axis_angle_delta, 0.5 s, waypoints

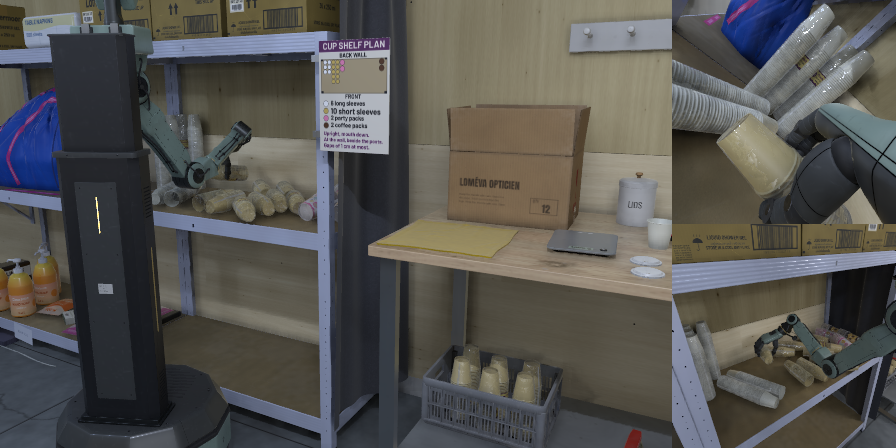R 721 -103 947, 28 12 -95, 63 73 27, 62, tips 21 16 149, 28 96 150, 5 97 150, -16 96 145. Base. Camera -1814 -900 1326, 97 11 -23, 11 -99 -1

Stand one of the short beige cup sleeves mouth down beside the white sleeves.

position: 5.9 3.6 2.6; rotation: 0.48 0.00 -0.88 33.8; gripper: 4.7; thumb: 0.0 4.1 -1.1; index: 0.0 -2.4 -0.4; middle: 0.0 -1.4 -0.3; ring: 0.0 -0.6 -0.1
